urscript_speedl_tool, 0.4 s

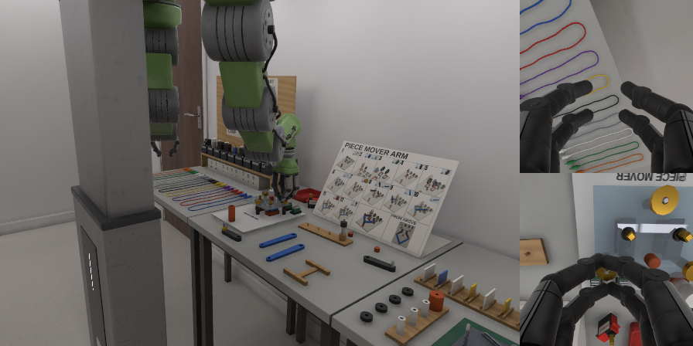R 96 405 1213, 0 100 0, -64 0 77, 0, tips 19 -8 148, 18 1 144, -18 6 147, -18 -4 145. L -372 286 1389, 0 100 0, -98 0 -22, 30, tips 18 23 147, 18 -23 147, -18 -23 146, -18 23 147. Base. Camera 480, 0 25 97, 100 -2 0

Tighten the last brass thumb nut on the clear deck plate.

speedl(in_tool([0.001, -0.001, 0.000, 0.02, 0.00, -2.25]), a=5) # right
rq_move(254) # right
set_thumb([-0.002, -0.022, 0.012]) # right
set_index([0.000, 0.027, 0.015]) # right
set_middle([0.000, 0.030, 0.017]) # right
set_ring([0.000, -0.027, 0.017]) # right
speedl(in_tool([0.000, 0.000, 0.000, 0.00, 0.00, 0.00]), a=5) # left
rq_move(195) # left
set_thumb([0.000, 0.000, 0.000]) # left
set_index([0.000, 0.000, 0.000]) # left
set_middle([0.000, 0.000, 0.000]) # left
set_ring([0.000, 0.000, 0.000]) # left
set_base([0.000, 0.000, 0.000])
